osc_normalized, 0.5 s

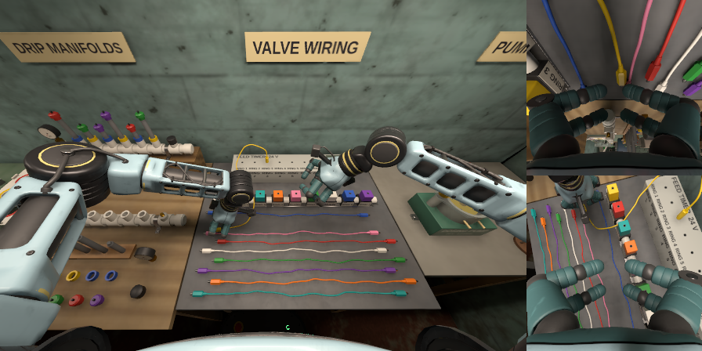R 439 -118 189, 15 57 -81, 96 -26 0, 22, tips 19 -19 109, 19 19 109, -19 19 109, -19 -19 109. L 404 155 36, 0 44 -90, -100 1 0, 16, tips 19 17 109, 19 -16 109, -19 -16 109, -19 16 109. Base. Head 0 49. Camera 132 -1 591, 66 0 -75, 0 -100 0

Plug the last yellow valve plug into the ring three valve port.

[0.000, 0.000, 0.000, 0.000, 0.000, 0.000, 0.61, 0.000, 0.000, 0.000, 0.000, 0.000, 0.000, 0.000, 0.000, 0.000, 0.000, 0.000, 0.000, -0.051, 0.000, -0.170, 0.003, -0.011, 0.172, 0.72, 0.000, 0.000, 0.000, 0.000, 0.000, 0.000, 0.000, 0.000, 0.000, 0.000, 0.000, 0.000, 0.000, 0.000, 0.000, 0.000, 0.000]
